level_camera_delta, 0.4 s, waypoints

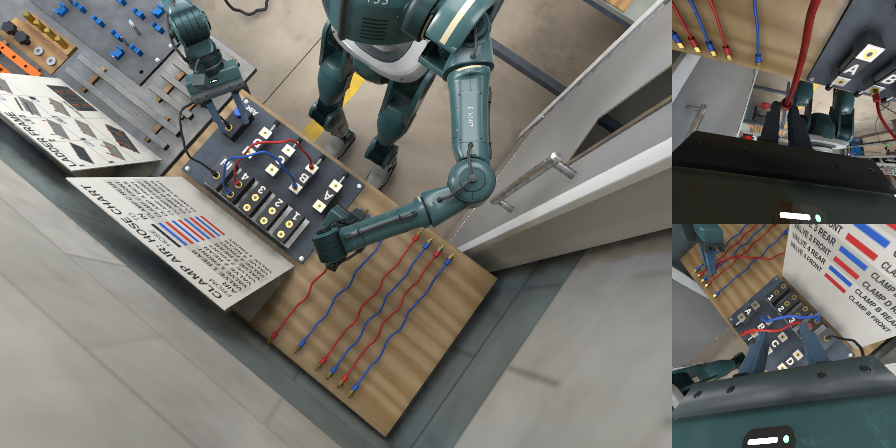R -232 899 408, 23 79 -57, -93 0 -37, 43. L 61 1042 226, 37 80 47, -79 0 62, 12. Base. Camera 1208, 0 98 19, 100 0 0

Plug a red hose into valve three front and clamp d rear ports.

R500500500 L444360430467500526488 B500500500
